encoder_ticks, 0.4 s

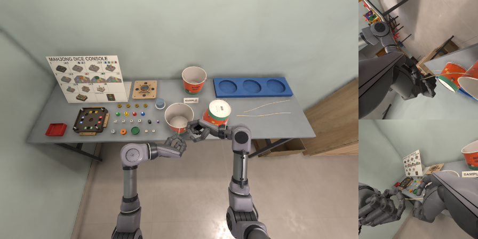R joints 10 1 113 67 -90 22, 447 -41 1017, -41 82 -40, 90 43 -4, 4, tips 16 32 108, 22 60 109, 5 43 74, -11 40 66, -27 38 59. L joints -2 -7 113 -121 86 11, 429 -17 1037, 78 -61 -15, 61 70 38, 0, tips 14 -41 109, 21 -49 109, 5 -45 63, -12 -43 56, -28 -40 51. Torso joints 502. Base. Head 0 62. Camera 224 0 1596, 47 0 -88, 0 -100 0
2157,2057,3338,2808,1027,2304,4,16,32,108,22,60,109,5,43,74,-11,40,66,-27,38,59,2028,1971,3336,674,3025,2176,0,14,-41,109,21,-49,109,5,-45,63,-12,-43,56,-28,-40,51,502,0,0,2048,2049,2754

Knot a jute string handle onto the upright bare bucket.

2206,2042,3269,2867,972,2207,4,16,33,108,22,60,109,5,43,74,-12,40,66,-27,37,59,2029,1971,3335,674,3025,2176,0,16,-48,105,20,-42,105,5,-44,63,-12,-42,56,-27,-39,51,502,0,0,2048,2049,2754
